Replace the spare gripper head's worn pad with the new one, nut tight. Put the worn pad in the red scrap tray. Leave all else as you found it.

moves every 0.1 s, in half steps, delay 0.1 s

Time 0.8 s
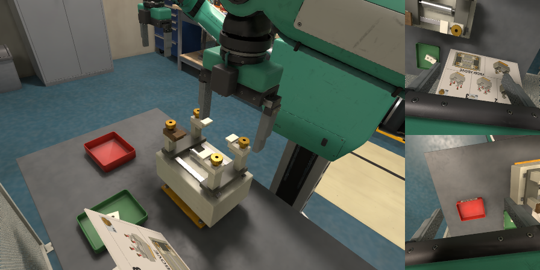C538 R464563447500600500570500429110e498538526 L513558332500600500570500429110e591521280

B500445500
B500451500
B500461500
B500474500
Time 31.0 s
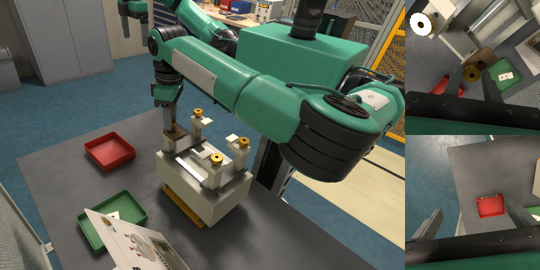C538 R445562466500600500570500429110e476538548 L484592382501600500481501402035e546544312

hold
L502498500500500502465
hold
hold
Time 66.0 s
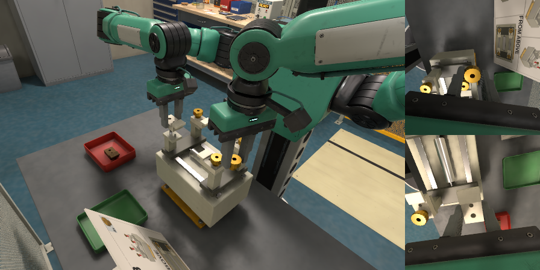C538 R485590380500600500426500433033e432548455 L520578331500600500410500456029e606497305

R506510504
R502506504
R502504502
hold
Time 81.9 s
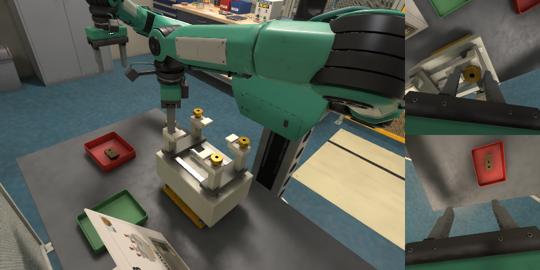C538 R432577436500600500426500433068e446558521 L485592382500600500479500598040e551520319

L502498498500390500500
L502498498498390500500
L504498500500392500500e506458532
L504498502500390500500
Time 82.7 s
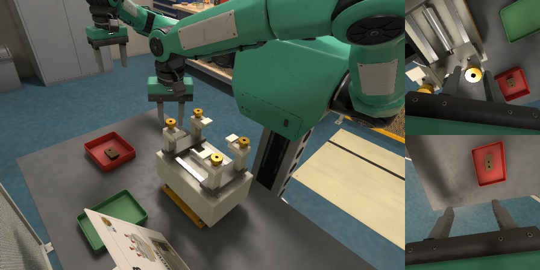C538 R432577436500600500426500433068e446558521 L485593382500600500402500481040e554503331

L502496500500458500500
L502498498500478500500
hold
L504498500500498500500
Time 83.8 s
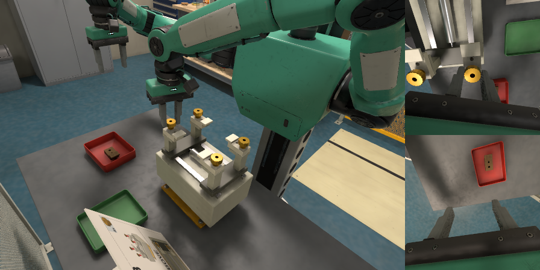C538 R432577436500600500426500433068e446558521 L484592382500600500410500456029e555499334

L504498502500530500500
L504498500500550500500
L504498500500566500500
L504500500500582500500
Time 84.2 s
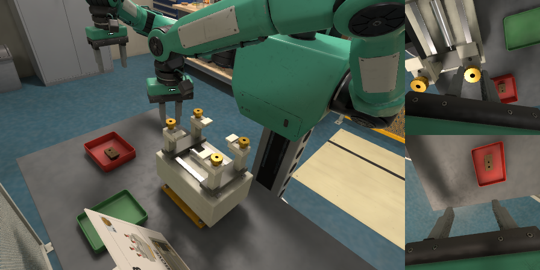C538 R432577436500600500426500433068e446558521 L484592382500600500403500476029e555502332

L504500500500596500500
L504500500502602500500
L504500500502602500500
L504500500500604500500
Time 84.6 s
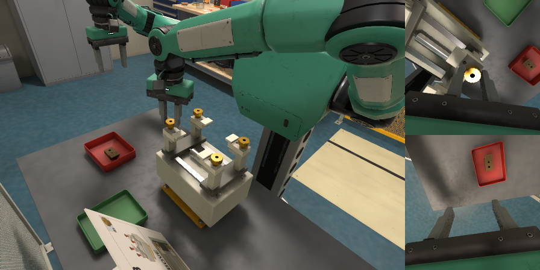C538 R432577436500600500426500433068e446558521 L484592382500600500409500541029e553509325

L502500500500604500500
L504500502502602500500
L504500502502600500500e491536483
L504500502502604500500
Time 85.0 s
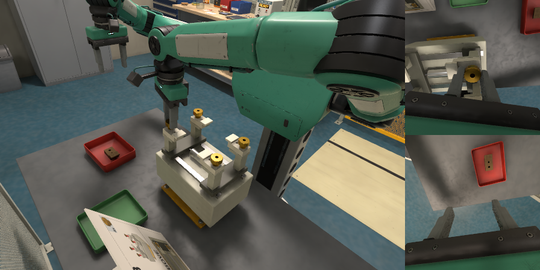C538 R432577436500600500426500433068e446558521 L484592382500600500463500593029e551518320

L504500502502604500500
L504500502502604500500
L504500502502602500500
L504500502502602500500
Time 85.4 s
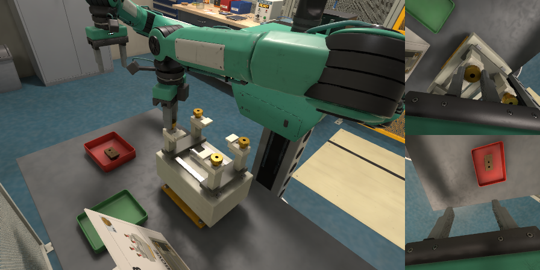C538 R432577436500600500426500433068e446558521 L484592382500600500538500593029e550525317

L504500502502602500500e492530492
L504500502500602500500
L504500502500602500500
L504500502500602498500
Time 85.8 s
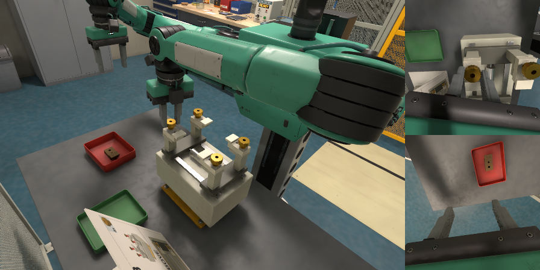C538 R432577436500600500426500433068e446558521 L484592382500600500591501541029e548531315

L504500502502602498500
L504500502502604498500
L504500502500604500500
L504500502500602500500e494524498
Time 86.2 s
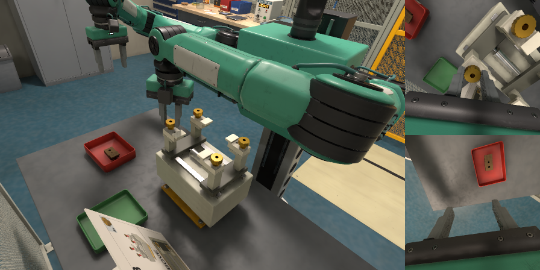C538 R432577436500600500426500433068e446558521 L484592382500600500594500466028e547538313

L506502502500604500500
L506502502500604500500
L506502502500600498500
L506502502500590498500
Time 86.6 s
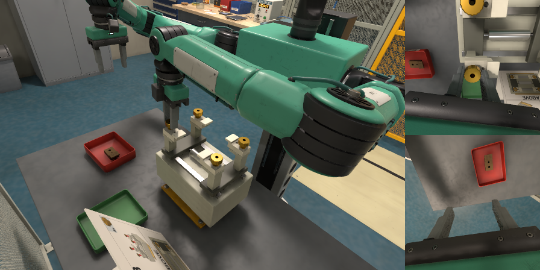C538 R432577436500600500426500433068e446558521 L484592382499600500544500410028e546542312

L504502502500574498500
L504500502500558500500e496508502
L504500502500542500500
L504500502500522500500
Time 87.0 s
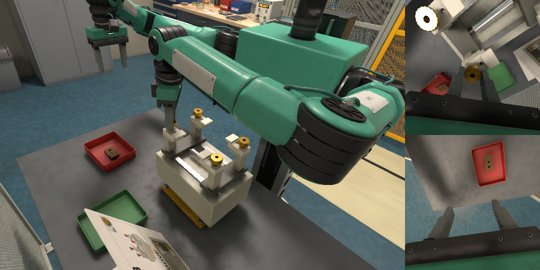C538 R432577436500600500426500433068e446558521 L484592382500600500489500401028e545545312

hold
hold
L504500502500500500514
L504500502500500500512
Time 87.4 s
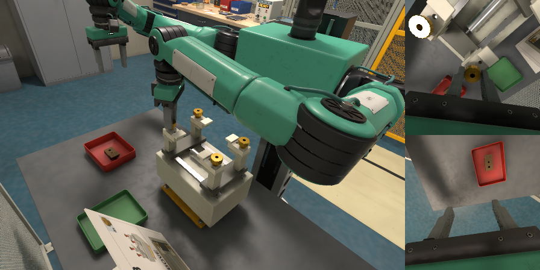C538 R432577436500600500426500433068e446558521 L484592382500600500480500402028e545546312

hold
hold
L504498500500496500500
L504498500500480500500
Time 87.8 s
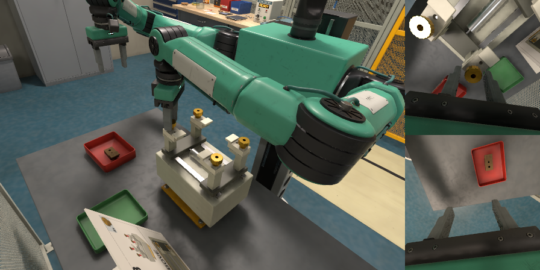C538 R432577436500600500426500433068e446558521 L485593383500600500479500402040e545546312

L504498500500460500500
L502498500500438500500
L502498498500420500500
L504498498500406500500
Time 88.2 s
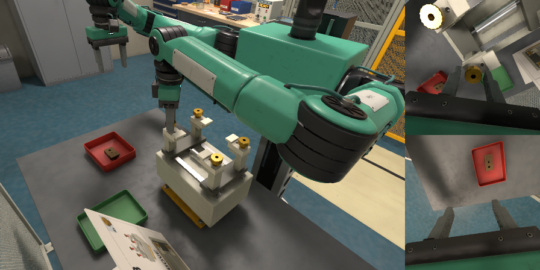C538 R432577436500600500426500433068e446558521 L485593383500600500507500400040e545544313

L504498498500396500500e506476502
L504498500500392500500
L504498500500390500500
L502498500500392502500
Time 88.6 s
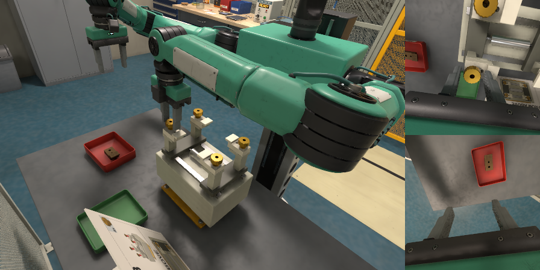C538 R432577436500600500426500433068e446558521 L485593382501600500574499432040e547540313

L502498498500390502500
L502498500500392500500
L502498500500390500500e504472508
L504498500500392500500
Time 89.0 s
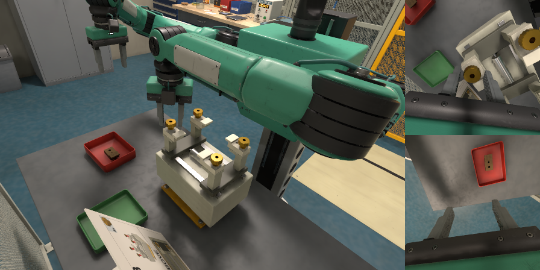C538 R432577436500600500426500433068e446558521 L485593382500600500600500507040e548535314

L504496500500390500500
L504498500500392500500
L504498500500392500500
L504500500500392502500e507464514
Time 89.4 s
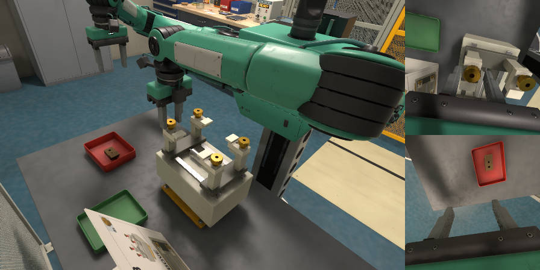C538 R432577436500600500426500433068e446558521 L485593382501600500564500577040e549529315

L504500500498392500500
L504498500500392500500
L502498500500392500500
L502498498500390500500
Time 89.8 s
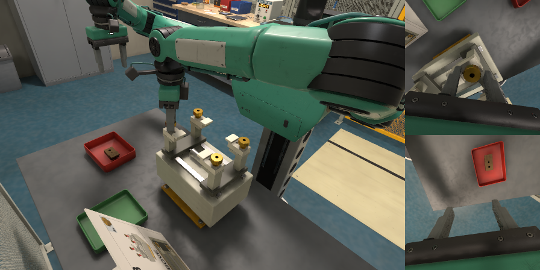C538 R432577436500600500426500433068e446558521 L485593382500600500489500599040e551521319

L502496500500390500500
L502496500500392500500
L504498500498392500500e506456532
L504498500498392500500
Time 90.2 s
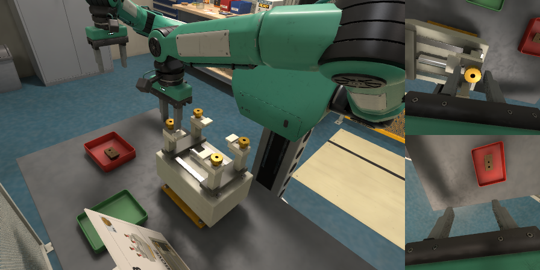C538 R432577436500600500426500433068e446558521 L484593382500600500420500560040e552513323

L504498500500392500500
L504498500500406500500
L502498500500420500495
L502498500500440502500
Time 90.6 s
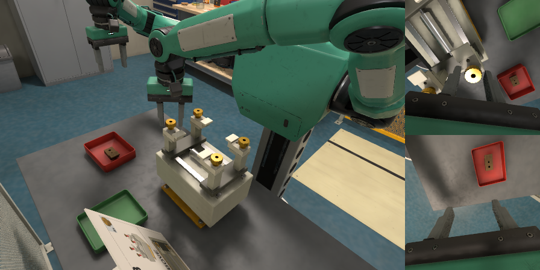C538 R432577436500600500426500433068e446558521 L485593382501600500401501488040e554504330

L502498500500458500500
L502498500500478500500
hold
L504498500
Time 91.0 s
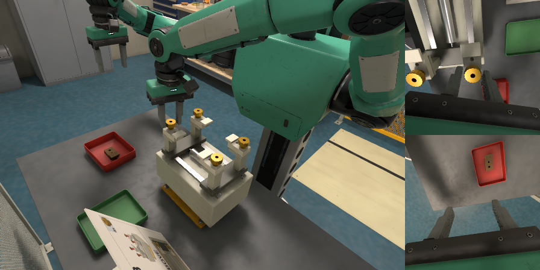C538 R432577436500600500426500433068e446558521 L484593382500600500410500456035e555501334

L504498500500500500465
hold
hold
hold
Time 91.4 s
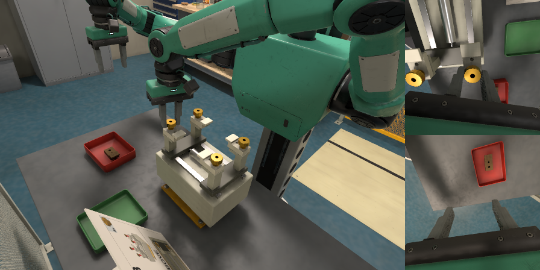C538 R432577436500600500426500433068e446558521 L484593382500600500410500455029e555500334

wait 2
L504498500500514500500
L504498500500532500500
L504498500500550500500
L504498500500564500500
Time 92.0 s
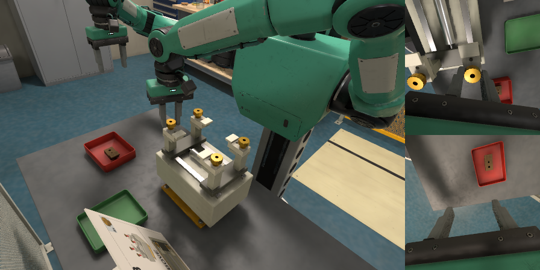C538 R432577436500600500426500433068e446558521 L484593382500600500406500466029e555502332

L504498500500582500500
L502498500502596500500
L504498500502600500500
L504498500502602500500
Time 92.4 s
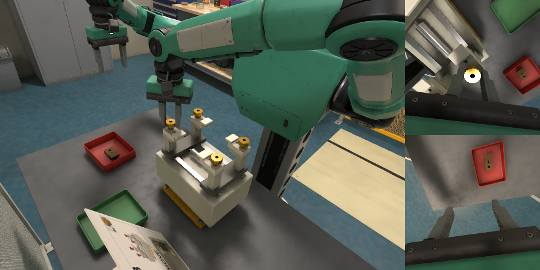C538 R432577436500600500426500433068e446558521 L484593382500600500403501523029e553508326

L504498500500604500500
L504498500500604500500
L504498500502602500500e491536481
L504498500502602500500
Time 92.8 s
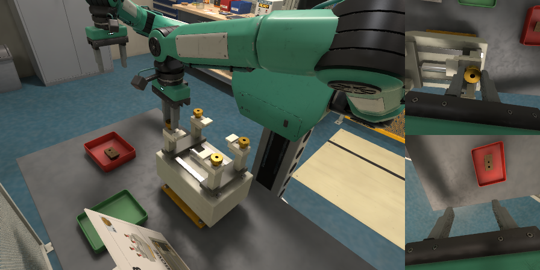C538 R432577436500600500426500433068e446558521 L484593382500600500446501584028e551517321

L504498500500602500500
L504498500500604500500
L504498500502602500500
L504498500502604500500
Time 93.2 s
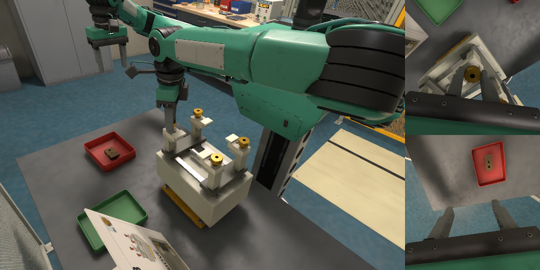C538 R432577436500600500426500433068e446558521 L484593382500600500519500598028e550524317

L504496502500604500500
L504496502500602500500e492526494
L504496502502602500500
L504496502502602500500
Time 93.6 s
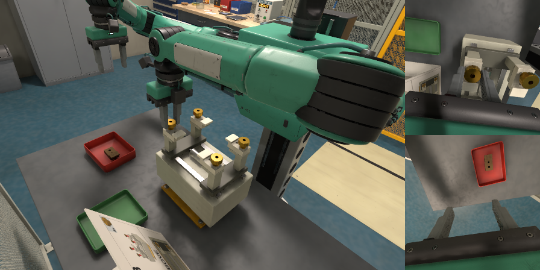C538 R432577436500600500426500433068e446558521 L484593382500600499582500557028e548531315

L504496502500602500500
L504498500500602500500
L504498500502602500500
L504498500502602500500e496518498
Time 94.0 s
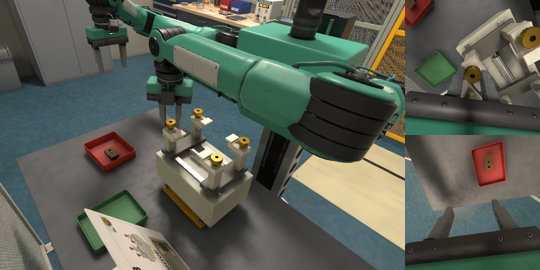C538 R432577436500600500426500433068e446558521 L484593382500600500599500485028e547537313

L504498500500604500500
L504498500500604500500
L504498500500602500500
L504498500500600500500
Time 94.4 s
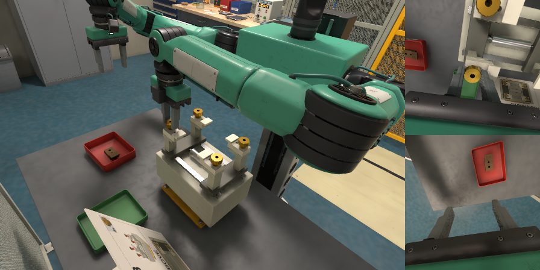C538 R432577436500600500426500433068e446558521 L484593382500600500561500420028e547541312

L504498500500590500500
L504498500500576500500
L506498500500556500500
L506498500500538500500
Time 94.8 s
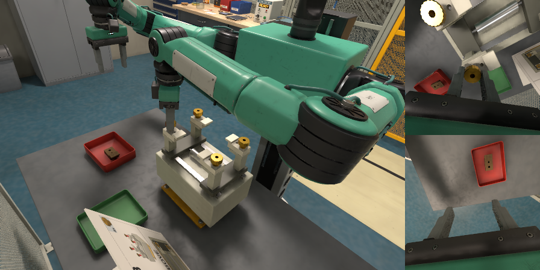C538 R432577436500600500426500433068e446558521 L484593382500600500498500400028e546545312

L506498500500522500500
hold
hold
L506498500500498500515
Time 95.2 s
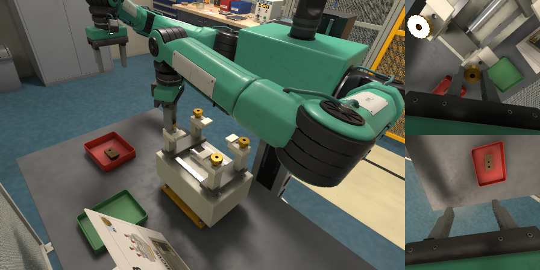C538 R432577436500600500426500433068e446558521 L484593382500600500479500402028e545546312

L506498500500498500512
hold
L502498500500500500500
L502500500500498500500
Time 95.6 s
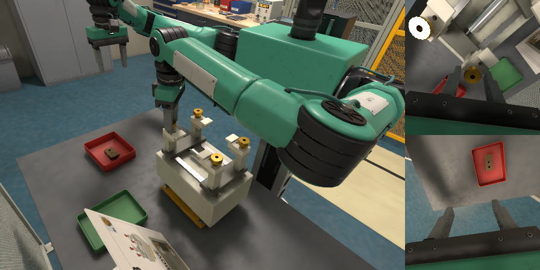C538 R432577436500600500426500433068e446558521 L485593382500600500480500402040e546546312

L502500500500480500500
L502500500500460500500
L504498502500438500500
L504498502500420500500
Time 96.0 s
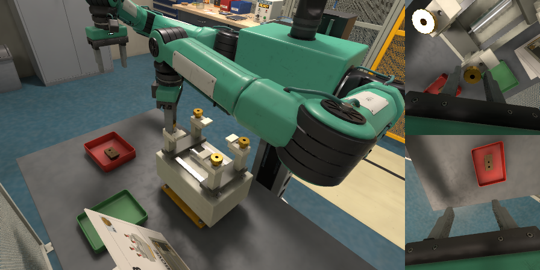C538 R432577436500600500426500433068e446558521 L485593382500600500495500400040e546546312

L504498500500406500500e502478504
L502498498500396500500
L502496500500392500500
L504496500500392500500
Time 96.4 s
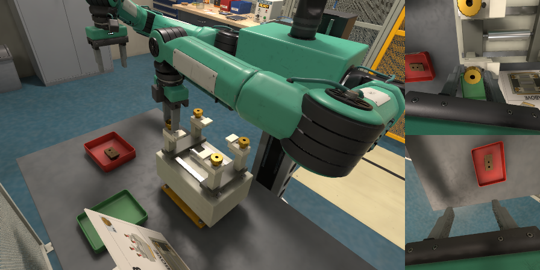C538 R432577436500600500426500433068e446557521 L485593382500600500559500419040e546542313

L504498500500392500500
L504498500500392500500
L504498500500390500500e506472506
L502496500500390502500
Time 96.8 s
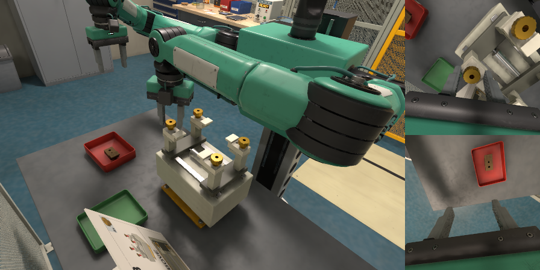C538 R432577436500600500426500433068e446558521 L485593382501600500599499486040e547537313

L504498500498392500500
L504498500500392500500
L502498500500390500500
L502498500500392502500
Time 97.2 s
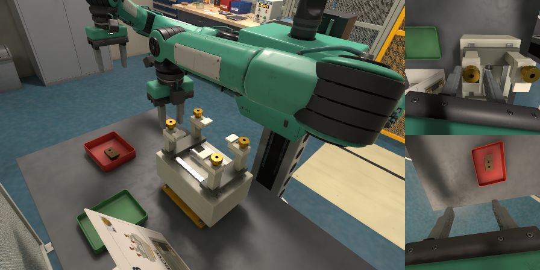C538 R432577436500600500426500433068e446558521 L485593383501600500578500562040e548531315

L504498500500392500500e505466514
L504498500500392500500
L504498500500390500500
L504498500500390500500
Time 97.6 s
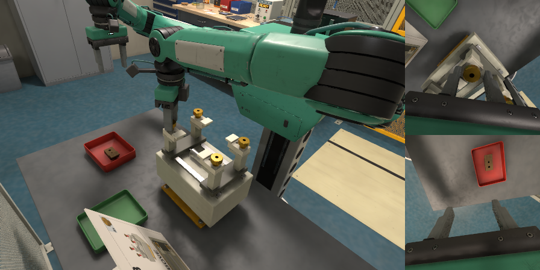C538 R432577436500600500426500433068e446558521 L485593383500600500509500600040e550524317

L502498500500392500500
L502498500500392500500
L502498498498390500500e506458528
L502498498498392500500
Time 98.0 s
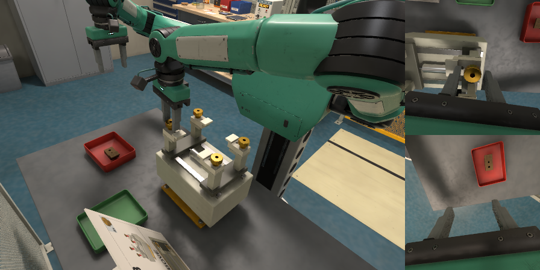C538 R432577436500600500426500433068e446558521 L485593383500600501433500574040e552516321

L502498500500390500500
L504498500500394500500
L504498500500406500500
L504498500500422500495
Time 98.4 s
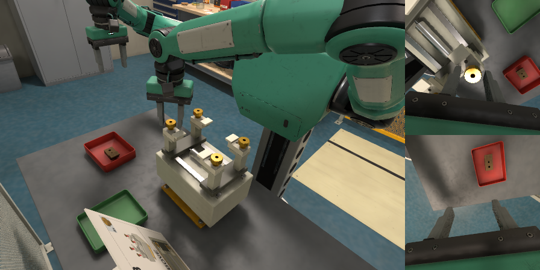C538 R432577436500600500426500433068e446558521 L485593382501600500400501503040e554507327

L504498500500440500500
L504498500500458500500
L504498500500478500500
hold
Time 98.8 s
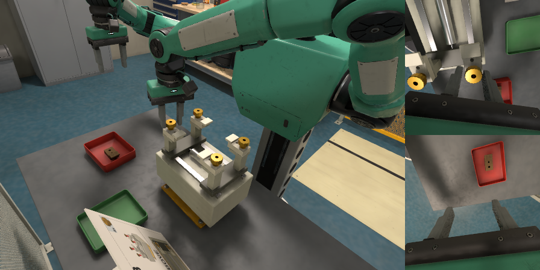C538 R432577436500600500426500433068e446558521 L485593382501600500409501458035e555502332

hold
L502498500500502502465
hold
L504498500500500500500
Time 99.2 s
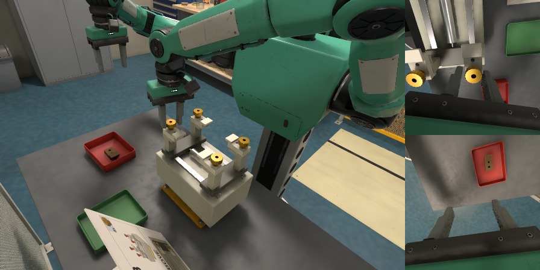C538 R432577436500600500426500433068e446558521 L485593382500600500411500455032e555502332

hold
hold
hold
L506498500500514500500
L504500500500532500500
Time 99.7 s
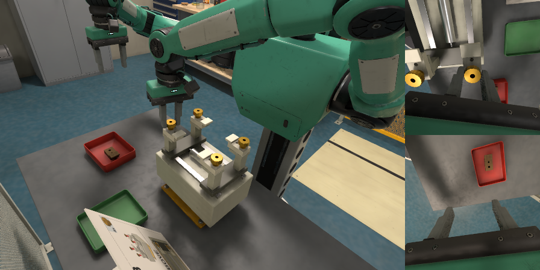C538 R432577436500600500426500433068e446558521 L484593382500600500411500455029e555502332

L504500502500550500500
L504500502500566500500
L504500502500584500500
L504500502500596500500
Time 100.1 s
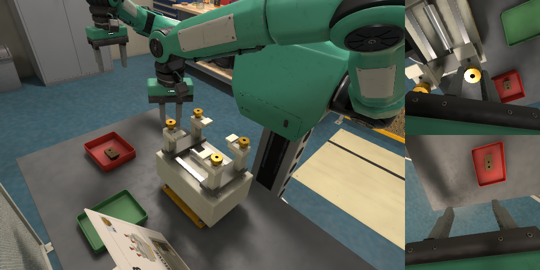C538 R432577436500600500426500433068e446558521 L484593382500600500401500488029e554505329

L504500502500604500500
L504500500500604500500
L506500500500604498500
L506500500500604498500
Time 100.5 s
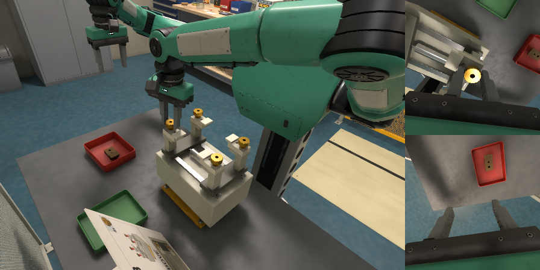C538 R432577436500600500426500433068e446558521 L484593382500600500418500557029e552514323

L506500500500604500500e489536483
R504498500 L506498500500604500500
L506498502500602498500
L506498502500602498500
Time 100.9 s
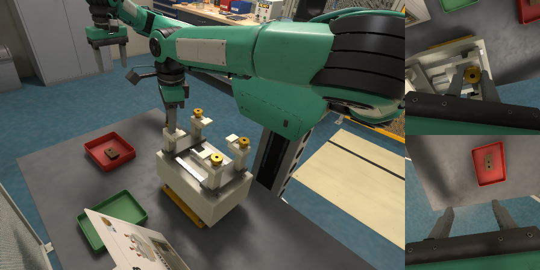C538 R432577436500600500426500433068e446558521 L484593382500600500481500598029e551521318

L504498502500606500500
L504498502500606500500
L504498502500604500500
L504498502500604500500e492528494
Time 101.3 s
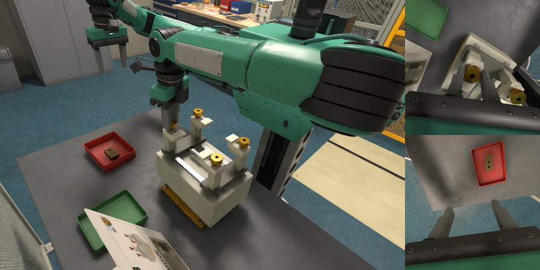C538 R432577436500600500426500433068e446558521 L484593382500600500554500584029e549529315

L504498504500604500500
L504498504500602500500
L504498504502602500500
L504498504502604500500
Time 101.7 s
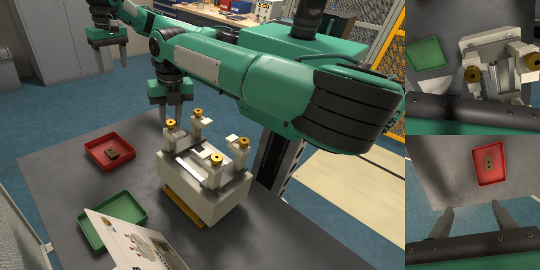C538 R432577436500600500426500433068e446558521 L484593382500600499597500523029e548534314

L504498502500604498500
L506498502500604498500e494522498
L506500502500604500500
L506500502500604498500
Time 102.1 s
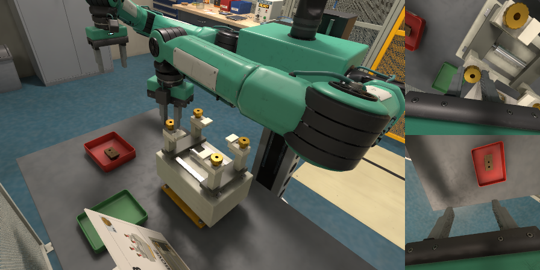C538 R432577436500600500426500433068e446558521 L484593382500600500586500449029e547540313

L506500502500604498500
L504500502500600498500
L506500502500590498500
L506500502500576498500
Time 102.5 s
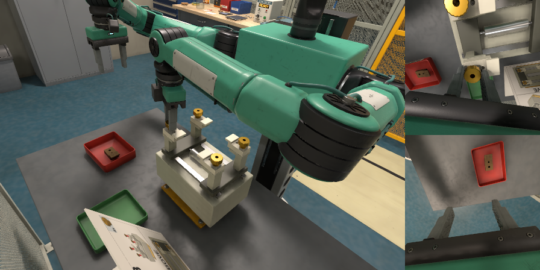C538 R432577436500600500426500433068e446558521 L484593382500600500528500404029e546544312

L506500502500558500500
L506500500500540500500
L506500500500522500500
hold
